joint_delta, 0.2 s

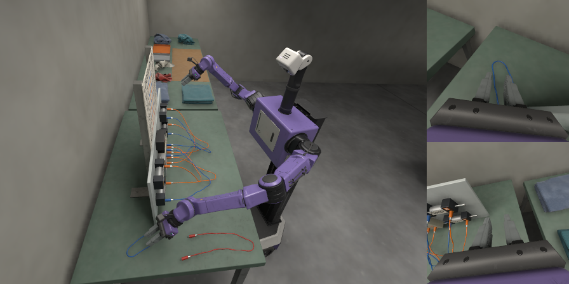R joints 151 113 69 110 42 101 -23, 442 -592 303, 73 -15 -67, -20 -98 0, 28. L joints 93 31 60 55 -108 -30 -115, 802 307 62, 78 6 -62, 7 -100 0, 28. Torso joints 742. Base. Camera 771 780 954, -31 -71 -64, -94 33 8

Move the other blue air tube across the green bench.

R500500499499500499500500 L484483494482471495549496 B500500500
